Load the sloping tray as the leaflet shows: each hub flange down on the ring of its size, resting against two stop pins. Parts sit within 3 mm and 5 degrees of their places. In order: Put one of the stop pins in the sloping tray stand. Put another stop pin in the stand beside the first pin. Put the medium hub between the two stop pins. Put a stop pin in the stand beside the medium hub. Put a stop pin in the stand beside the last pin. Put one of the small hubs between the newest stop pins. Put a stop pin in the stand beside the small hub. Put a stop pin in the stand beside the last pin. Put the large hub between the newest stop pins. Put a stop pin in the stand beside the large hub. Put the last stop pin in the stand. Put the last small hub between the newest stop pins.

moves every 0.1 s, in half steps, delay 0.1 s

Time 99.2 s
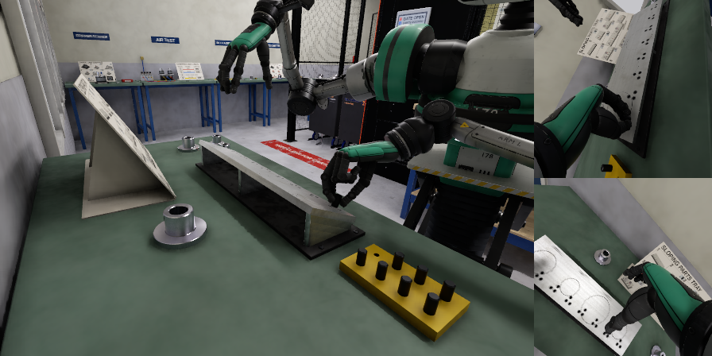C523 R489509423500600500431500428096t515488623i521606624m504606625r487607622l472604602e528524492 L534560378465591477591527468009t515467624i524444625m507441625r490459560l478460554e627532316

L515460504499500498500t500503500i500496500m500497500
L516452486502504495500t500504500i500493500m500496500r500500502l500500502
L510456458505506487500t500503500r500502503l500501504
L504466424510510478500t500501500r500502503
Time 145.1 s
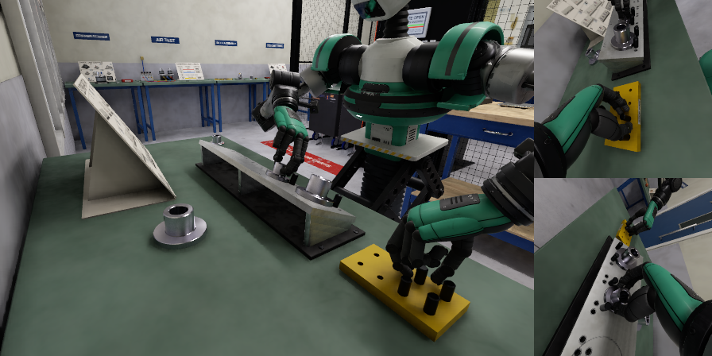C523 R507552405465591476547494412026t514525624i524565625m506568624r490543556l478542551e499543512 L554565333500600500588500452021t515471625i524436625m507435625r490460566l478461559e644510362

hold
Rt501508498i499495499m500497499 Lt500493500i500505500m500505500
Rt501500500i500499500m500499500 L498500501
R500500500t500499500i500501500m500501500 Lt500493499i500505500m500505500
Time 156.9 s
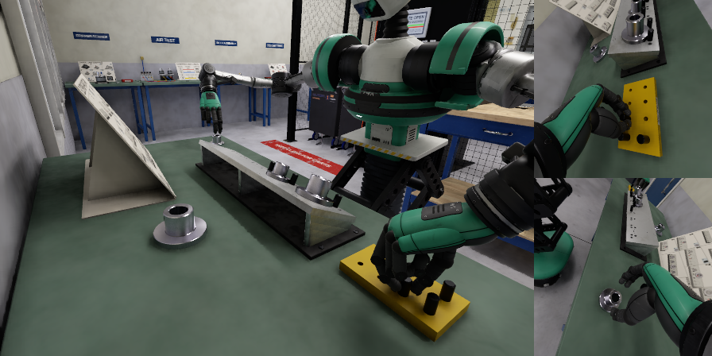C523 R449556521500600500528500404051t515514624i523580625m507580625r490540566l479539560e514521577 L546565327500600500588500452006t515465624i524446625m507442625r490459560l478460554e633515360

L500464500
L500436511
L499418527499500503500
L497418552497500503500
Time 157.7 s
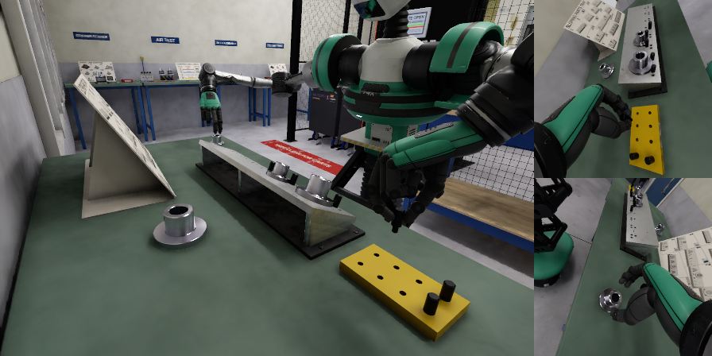C523 R449556521500600500528500404051t515514624i523580625m507580625r490540566l479539560e514521577 L544544345495600496588502452006t515465624i524446625m507442625r490459560l478460554e644507361

L483480606495502509500m499505498r500499498l500499499
L476484605495500509500t500493498
L469486603496500511500t500494498l500499499
L465490603496502511500t500495499i500502500m500504499
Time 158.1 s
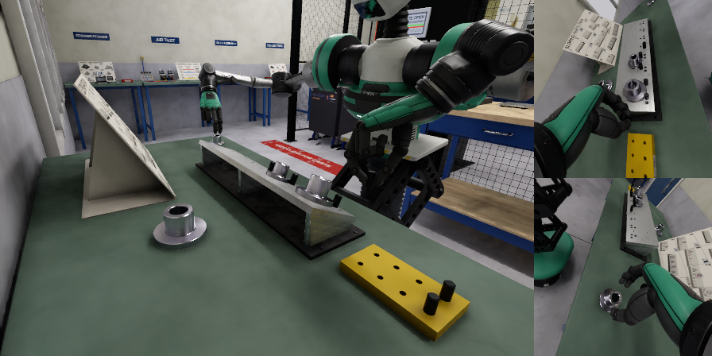C523 R449556521500600500528500404051t515514624i523580625m507580625r490540566l479539560e514521577 L540540366489599491587505451005t515465624i524447625m506442625r490458558l478459553e647505362

L460492603495502509500i500501500l501501500e467514489
L455496601495502509500r500500501
L454496599493502510500l501501501
L452500598495502509500
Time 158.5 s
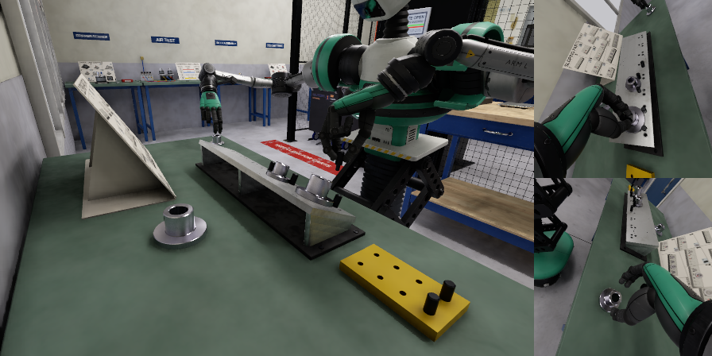C523 R449556521500600500528500404051t515514624i523580625m507580625r490540566l479539560e514521577 L531538387483598488586509450006t515465624i524446625m506442626r490458559l479460553e637509360

L449500597496500511500
L446502596494500511500
L448502595493500510500
L448502595493502510500t500493498i499502499m500504498
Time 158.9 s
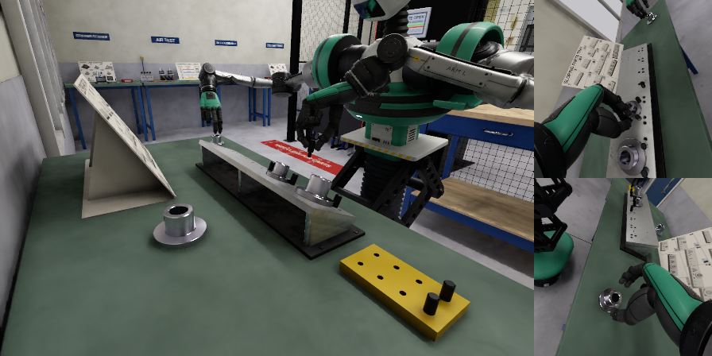C523 R449556521500600500528500404051t515514624i523580625m507580625r490540566l479539560e514521577 L522539404477596484585512449006t515465624i524446625m506442626r490458559l479460554e623516359

L445502594493502510500r500500499l500499499
L445506594493502510500m500505497e392524528
L445510594493500510500r500500498e395520535
L443516589493500510500l500500499
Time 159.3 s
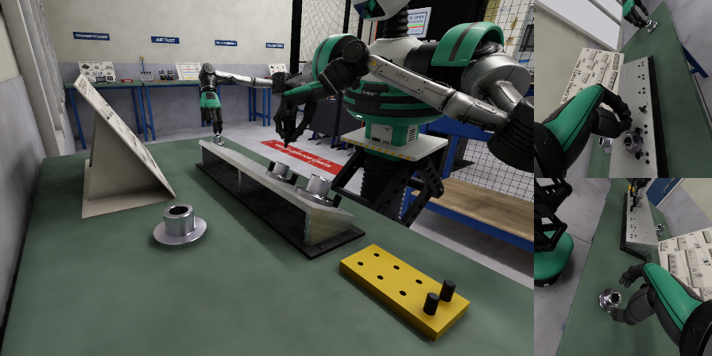C523 R449556521500600500528500404051t515514624i523580625m507580625r490540566l479539560e514521577 L509540426471593480584515447005t515465624i523447625m506442625r490458558l479459553e595524365

L441524585495502509500
L442534572497502508500
L448546551498500505500
L460548524497500503500
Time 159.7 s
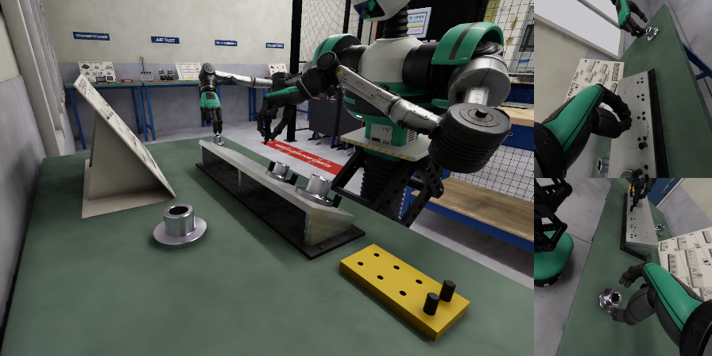C523 R449556521500600500528500404051t515514624i523580625m507580625r490540566l479539560e514521577 L498544441466591477583517447005t515465624i523447625m506442625r490458557l478459552e582527373

L474544505
L487530495
L495514493t499494498m500504498
Lt499495499i500501500m500503499r499500501l500500501
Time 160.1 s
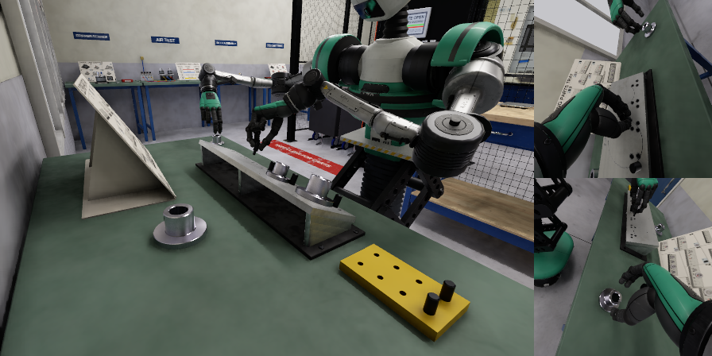C523 R449556521500600500528500404051t515514624i523580625m507580625r490540566l479539560e514521577 L492552444465591476583518446005t515465624i523447625m506442625r490458557l478459552e579531377

hold
Lr500500502
L502502499l501500501
L503506501
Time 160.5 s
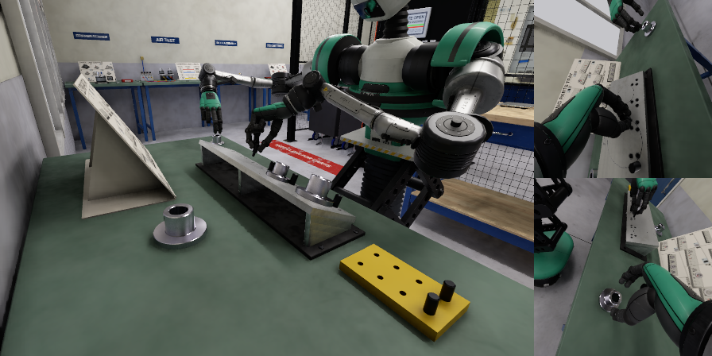C523 R449556521500600500528500404051t515514624i523580625m507580625r490540566l479539560e514521577 L492553444465590476582518446006t514465625i524446626m506442625r490458559l478459553e579531377

L503510501
L504510498
L504510498
L504510498
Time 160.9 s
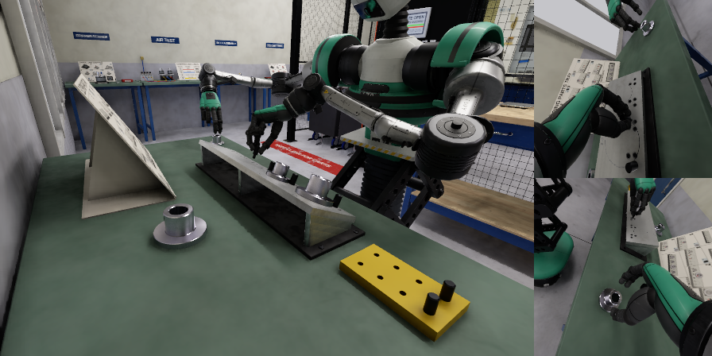C523 R449556521500600500528500404051t515514624i523580625m507580625r490540566l479539560e514521577 L492555444465590476583518446006t514465625i524446626m506442625r490458559l479459554e580532377

L502510499
L499508498
L497508497
L497510497
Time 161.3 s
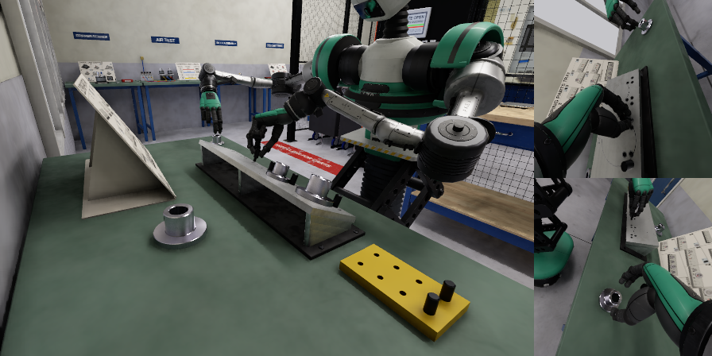C523 R449556521500600500528500404051t515514624i523580625m507580625r490540566l479539560e514521577 L493557444465590476582518446006t514465625i524446626m506442625r490458559l479459554e581533377

L497510497
L495510498
L497508497
hold
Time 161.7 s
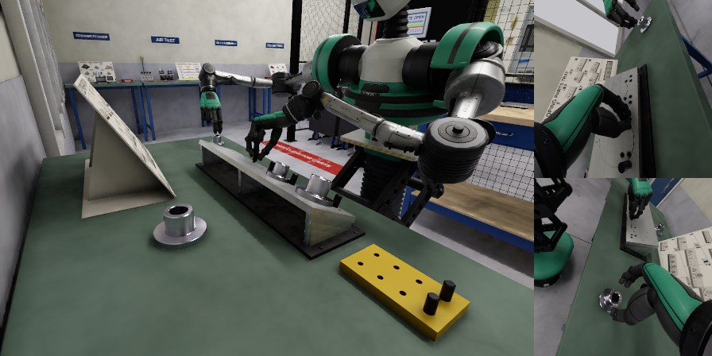C523 R449556521500600500528500404051t515514624i523580625m507580625r490540566l479539560e514521577 L492559443465590476582518446006t514465625i524446626m506442625r490458559l479459554e582534377

hold
L500500500
hold
hold
L500500500t500496499m500503499
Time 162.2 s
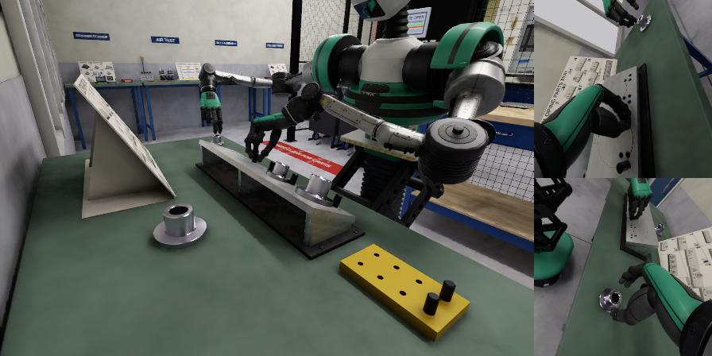C523 R449556521500600500528500404051t515514624i523580625m507580625r490540566l479539560e514521577 L491560443465590476582518446006t514465625i524446626m506442625r490458559l479459554e582534377

L500502500t500499500i500501500m500501500
L500500500t500501500i500499500m500499500
L503496501t500501500i500498500
L509478505t500502500i500497500m500498500e496486495
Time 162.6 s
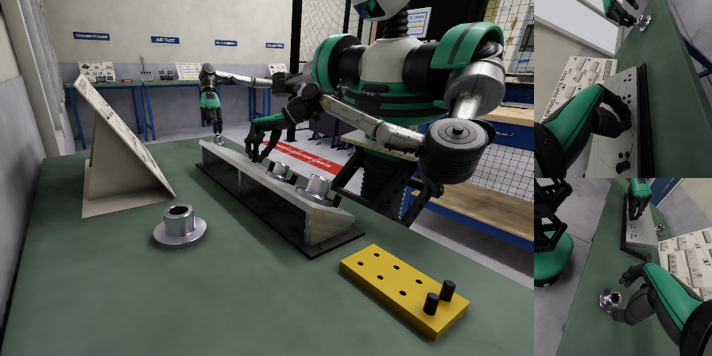C523 R449556521500600500528500404051t515514624i523580625m507580625r490540566l479539560e514521577 L492560443465590476582518446008t514466625i524445626m506440626r490458559l479459554e582534377

L511462506t500502500i500497500m500497500e492480492
L501452493502498499500t500505500i500493500m500494500r500500501l500500501
L487456475504494498500t500509500i500487500m500490500r500500502
L467460451507486497500t500514500i500483500m500486500r500500503l500500503
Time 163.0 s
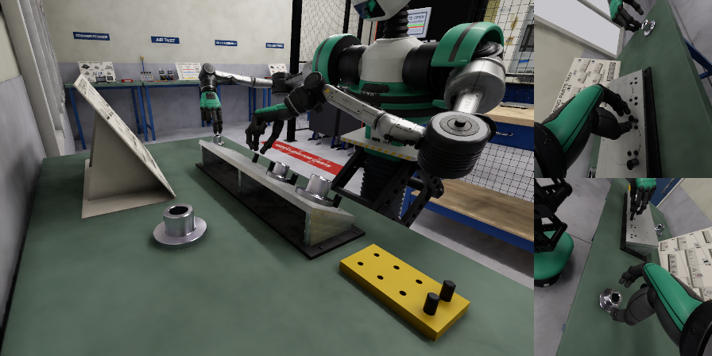C523 R449556521500600500528500404051t515514624i523580625m507580625r490540566l479539560e514521577 L492552442465591476583518447017t514470625i524440626m506436626r490458560l479459554e581531376

L452464436510478493500t501516500i500482500m500483500l500500502
R500500500 L445470426512472493500t501517500i500482500m500482500r500500502
L443474425512472493500t500515500i500484500m500485500r500500502l500500502
L446478423513472494500t500510499m500492499
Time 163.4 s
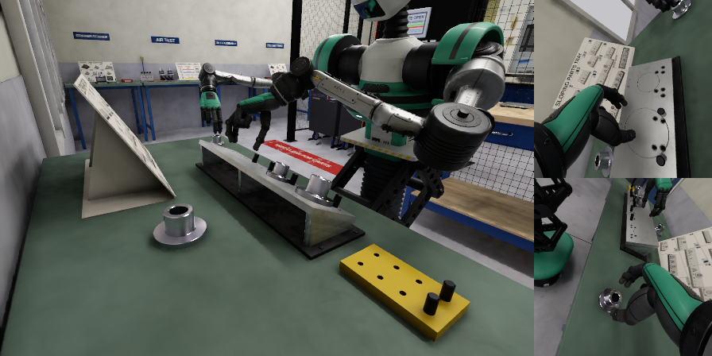C523 R449556521500600500528500404051t515514624i523580625m507580625r490540566l479539560e514521577 L481545427475594479592517465062t515491625i524415626m506413626r490458563l478459557e578526376

L447480421513470494500
L453484418513470494500r500501501l500501501e484478503
L456488416510472493500
L459490413510472493500
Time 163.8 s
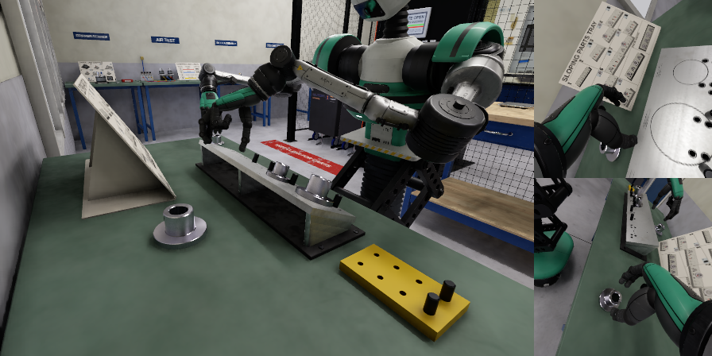C523 R449556521500600500528500404051t515514624i523580625m507580625r490540566l479539560e514521577 L472543413482597483598515484070t515496624i524410626m506410625r490459565l478460559e575524376

L463494411513470494500r500501501
L467494410513470494500l501501501
L472498407511470495500
L474502407511472495500
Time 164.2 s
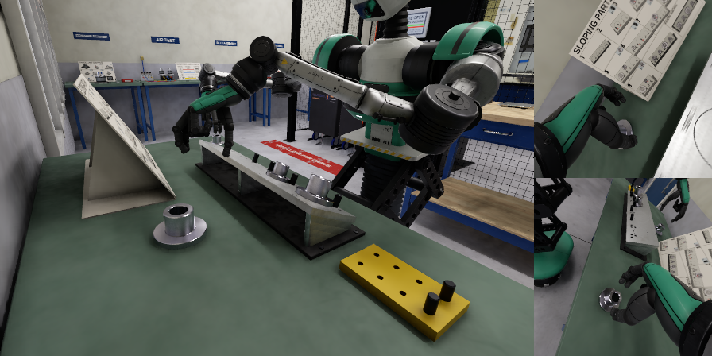C523 R449556521500600500528500404051t515514624i523580625m507580625r490540566l479539560e514521577 L464542392492599489599509508071t515496624i524410626m506410625r490460566l479461560e571519378

L475508408513472494500
L477518408512472493500
L477530414510472493500
L482544429507476497500
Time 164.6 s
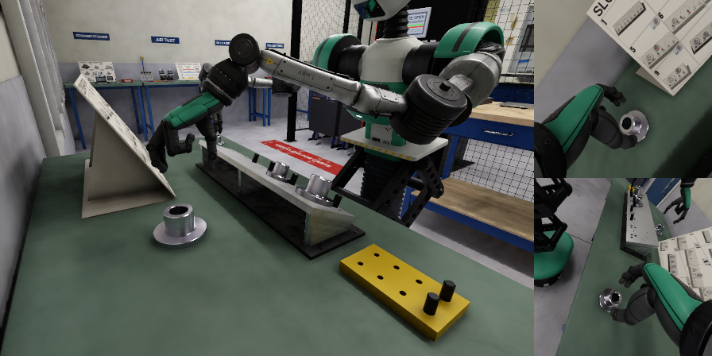C523 R449556521500600500528500404051t515514624i523580625m507580625r490540566l479539560e514521577 L460544376498600496597503526071t515496624i524410626m506410625r490460566l479461560e568516380

L488552448505484498500
L493550470502492499500
L497540488500496500500
L499524498
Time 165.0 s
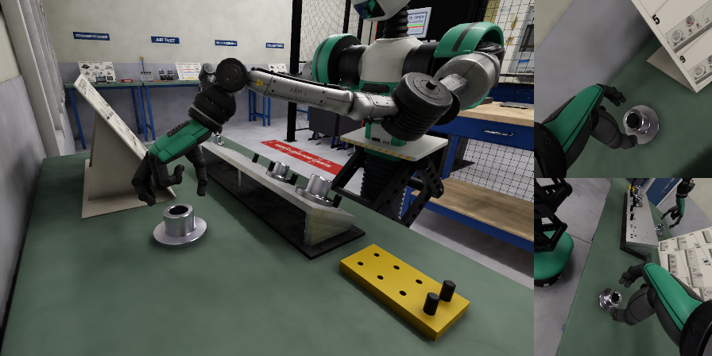C523 R449556521500600500528500404051t515514624i523580625m507580625r490540566l479539560e514521577 L458554367500600500593500536071t515496624i524410626m506410625r490460566l479461560e564516384

hold
hold
hold
L501522502t500494500i500504499m500505500
L502544504
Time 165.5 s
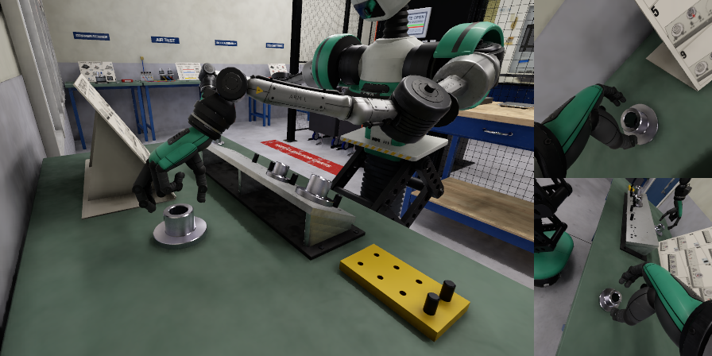C523 R449556521500600500528500404051t515514624i523580625m507580625r490540566l479539560e514521577 L458557367500600500593500536071t515496624i524410626m506410625r490460566l479461560e564517385

L502548504t500494500i500505500m500505500
L501534502t500495500i500506500m500505500e504510498
L501518502t500495500i500506500m500505500
Lt500496500i500505500m500505500
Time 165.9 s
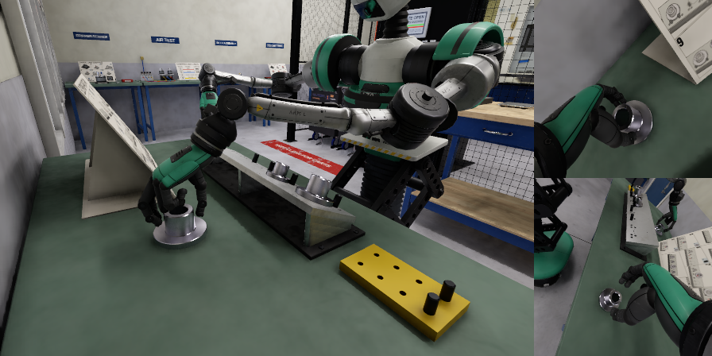C523 R449556521500600500528500404051t515514624i523580625m507580625r490540566l479539560e514522577 L458566367500600500593500536056t515488624i524418625m506417625r490460566l479461560e565520385

L500498500t500496500i500505500m500505500
Lt500496500i500505500m500505500
Lt500499500i500500501m500500501
Lt501487499i499505500m500505499r500500499l500500499
Lt502474495i499512498m500511497r500500497l500500497
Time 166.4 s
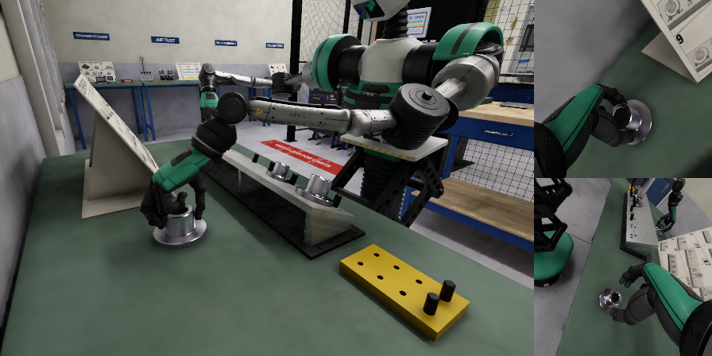C523 R449556521500600500528500404051t515514624i523580625m507580625r490540566l479539560e514521577 L458566367500600500593500536050t515486624i524421626m506420626r490460566l479461560e565520385

Lt502465491i498517497m500516495l501500497
Lt502467491r500500497
Lt502465490i498518496m499518495r500500497l501499497
hold
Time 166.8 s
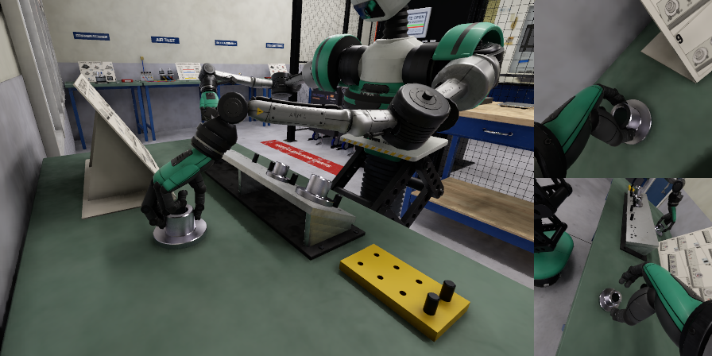C523 R449556521500600500528500404051t515514624i523580625m507580625r490540566l479539560e514521577 L458566367500600500593500536046t516483624i524422625m506421625r490460563l479461557e565520385

Lr500500497l500500498
L503486501m500518495r500500497l500500498
L503464503
L508436514497502503500
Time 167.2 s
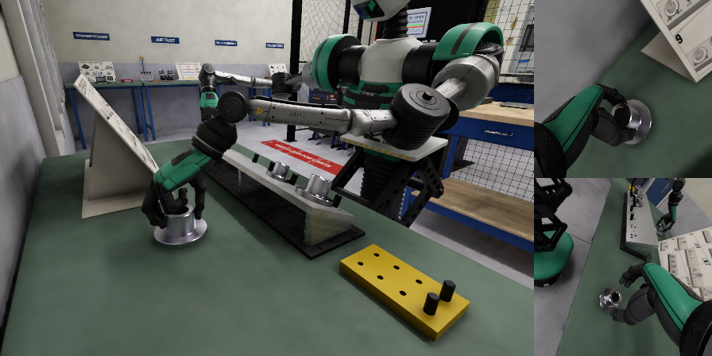C523 R449556521500600500528500404051t515514624i523580625m507580625r490540566l479539560e514522577 L458565367501600500593499536046t515484625i524423625m506422625r491460559l479460553e565520385

L515406533495502509500r499499498l500499498
L528394549492504512500
L534396557490504513500
L540408565490504513500r500498499l500499499
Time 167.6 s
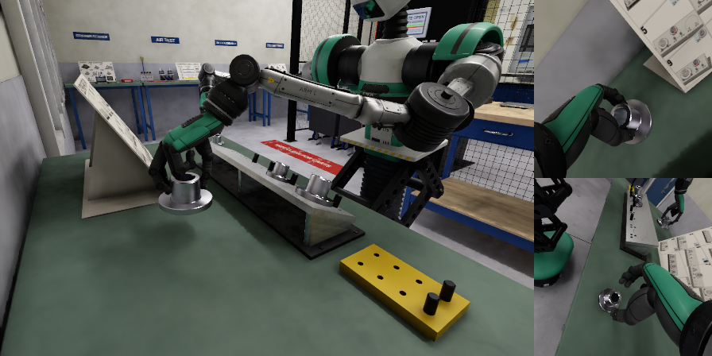C523 R449556521500600500528500404051t515514624i523580625m507580625r490540566l479539560e514521577 L462549374495600496594507534046t515484625i524423625m506422625r490459557l479459551e569519380

L543422573490504513500e528496474
L547438582490506513500e528498479
L550454589490506513500e524504485
L555470594490504513500e520512491
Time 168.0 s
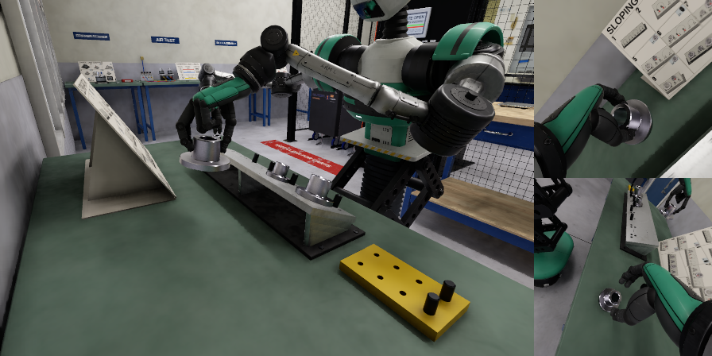C523 R449556521500600500528500404051t515514624i523580625m507580625r490540566l479539560e514521577 L470535388485598489594518530046t515484625i524423625m506422625r490458556l478458551e576519374

L556486596490504513500e515518495
L554498597489504514500e511520500
L554506597489504514500e504522505
L554512597490506511500e500522509
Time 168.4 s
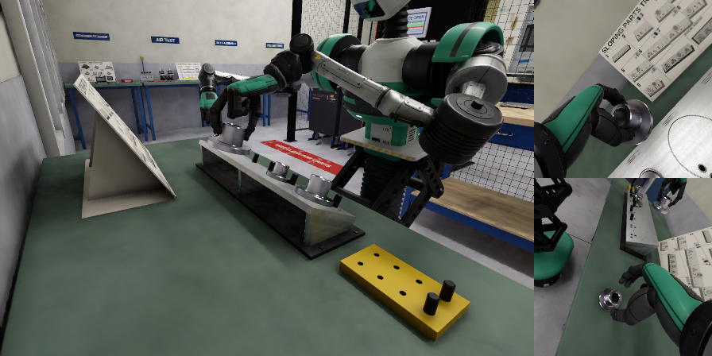C523 R449556521500600500528500404051t515514624i523580625m507580625r490540566l479539560e514521577 L481534407475595482592529526046t515484625i524423625m506422625r490458556l478458551e580523373

L553516595490506511500e495524513
L550520587491504510500e490522517
L542522575493502510500e489522520
L526524554e490518517
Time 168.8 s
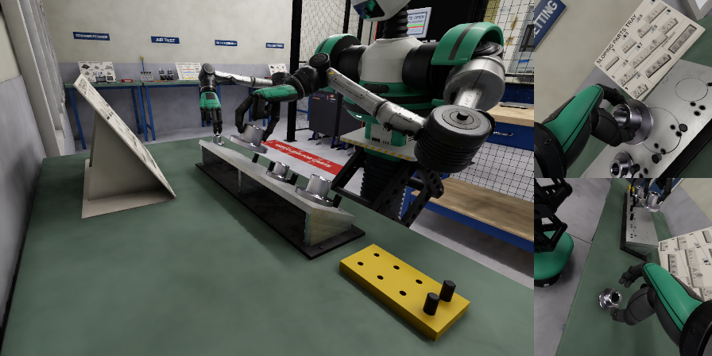C523 R449556521500600500528500404051t515514624i523580625m507580625r490540566l479539560e514521577 L491539425467592477590538521046t516484625i524424625m506422625r490458556l478458551e579528375

L511524530e496514511
L503520512e500510504
Le500504500
hold
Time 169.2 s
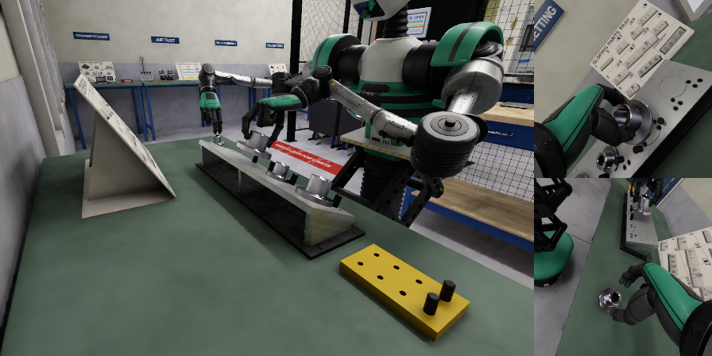C523 R449556521500600500528500404051t515514624i523580625m507580625r490540566l479539560e514521577 L493545431465591477590539521046t516484625i524424625m506423625r490458556l478458551e578532378

hold
hold
hold
L494504496
L488514492
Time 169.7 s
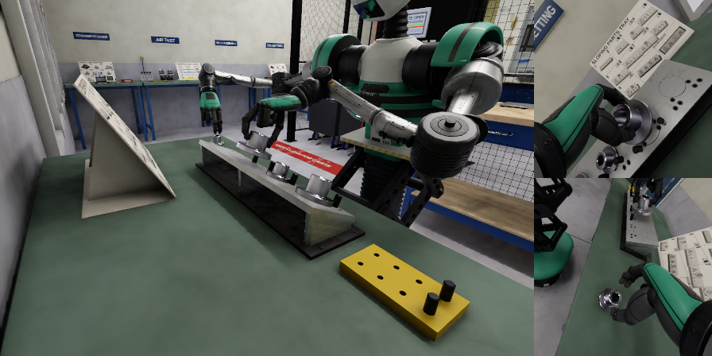C523 R449556521500600500528500404051t515514624i523580625m507580625r490540566l479539560e514521577 L493545431465591477590539520046t516484625i524424625m506423625r490458556l478458551e578532378

L488520492498500501500
L494516496
L498514501
L502510504
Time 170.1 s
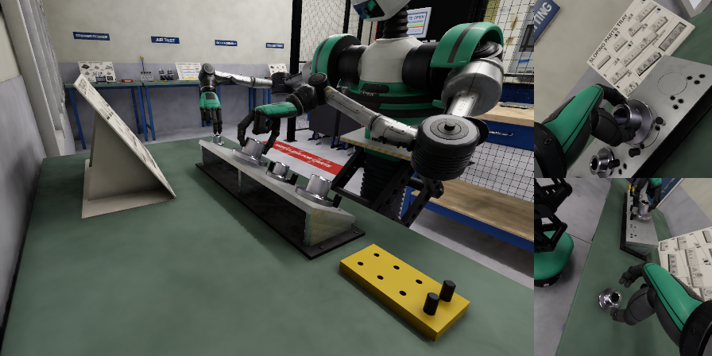C523 R449556521500600500528500404051t515514624i523580625m507580625r490540566l479539560e514521577 L490550429466591476590539520046t516484625i524424625m506423625r490458556l478458551e579534379

L502504505
L504502505
L506502504
hold
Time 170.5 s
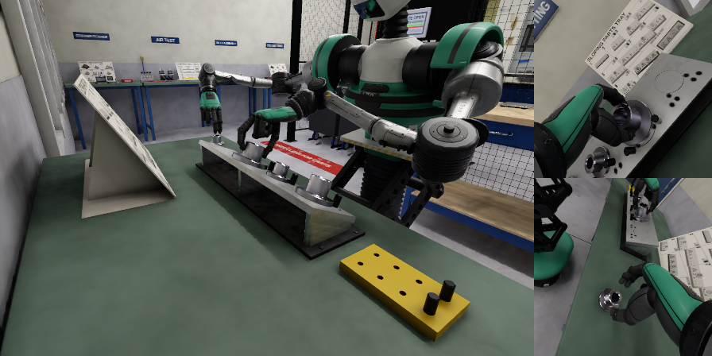C523 R449556521500600500528500404051t515514624i523580625m507580625r490540566l479539560e514521577 L490551430465591476590540520046t515484625i524424625m506422625r490458556l478458551e579534379

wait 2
L502502499t500481497i499509499m500509498
Lt500501500i500501500m500501500
L503500501i500499500m500499500
Lt500501500i500498500m500498500
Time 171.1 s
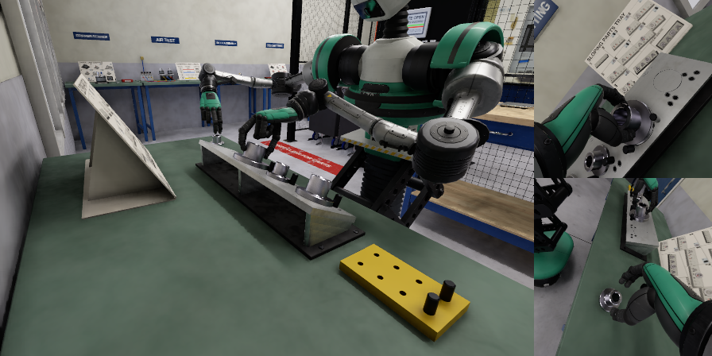C523 R449556521500600500528500404051t515514624i523580625m507580625r490540566l479539560e514521577 L491552430465591476590540520050t515486625i524422625m506421626r490458556l478458551e580534379

L503498501t500501500i500498500m500498500
L503494501t500502500i500498500m500498500
L509482505t500508500i500492500m500493500r500500503l500500502
L513468510t500509500i500490500m500491500r500501504l500501503e492486497
L513464510i500493500m500494500r500503504l501502506e490484498
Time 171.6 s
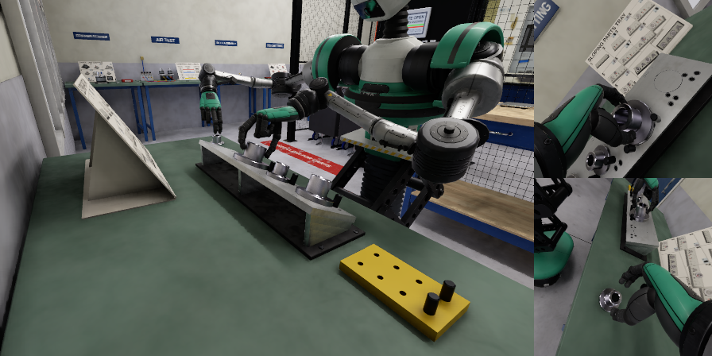C523 R449556521500600500528500404051t515514624i523580625m507580625r490540566l479539560e514521577 L491550431465591476589540520056t515489625i524418625m506418626r490458557l478458551e579534379

L512468508t500502500r500501505l500501503e490486498
L509482505r500501505
Lr500500504l500500502
hold
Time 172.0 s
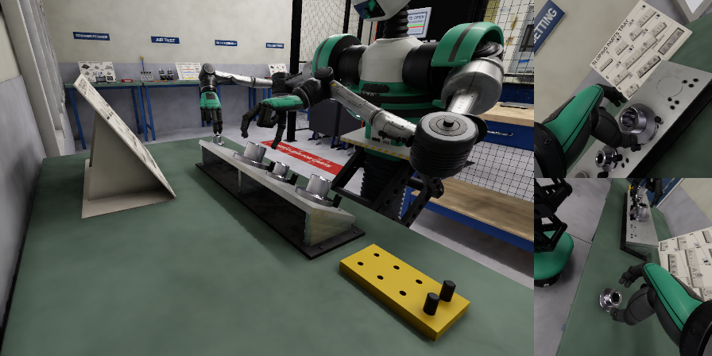C523 R449556521500600500528500404051t515514624i523580625m507580625r490540566l479539560e514521577 L494544432465591476589540520069t515495625i524411626m506412626r490460564l478460556e577532379

L500498500r500500502
L502496499i500502500m500503500l501501502
L509482500t500494500i500508500m500508500
L516470497t500490500i500512500m500512500
